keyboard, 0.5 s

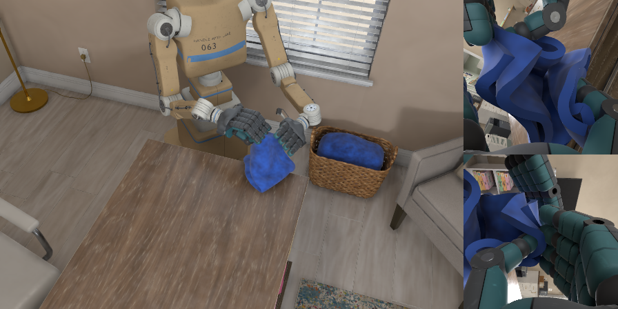R 112 1217 1232, 87 6 -50, 6 -100 -2, 0, tips 0 -15 181, 43 9 184, 14 9 184, -14 9 184, -43 9 184. L 160 1302 1228, -70 11 -70, -34 81 47, 146, tips 0 56 180, 43 -116 171, 14 -116 171, -14 -116 171, -43 -116 171. Camera 2145, 0 73 68, 100 0 0

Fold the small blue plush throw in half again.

R> d3 r3 s3 k1 l1 L> x1
